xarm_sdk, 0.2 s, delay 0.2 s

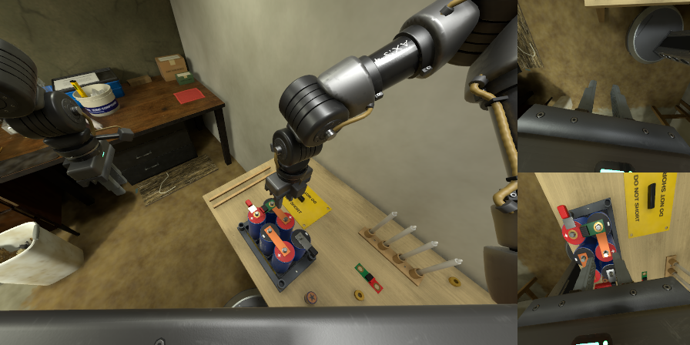R 386 -76 252, 0 0 -100, 55 -83 0, 32. L 406 370 303, 0 0 -100, -94 -35 0, 27. Base. Camera 128 -1 678, 65 -1 -76, -1 -100 0
right.set_servo_cartesian([386.2, -75.7, 251.7, -179.8, -0.2, 33.6])
right.set_gripper_position(244)
left.set_servo_cartesian([405.5, 369.9, 302.6, 179.8, 0.2, -69.6])
left.set_gripper_position(210)
base.move(0.0, 0.0, 0.0)

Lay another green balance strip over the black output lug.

right.set_servo_cartesian([377.5, -103.5, 277.5, -180.0, 0.1, -14.5])
left.set_servo_cartesian([405.5, 370.0, 302.5, 179.8, 0.3, -69.6])
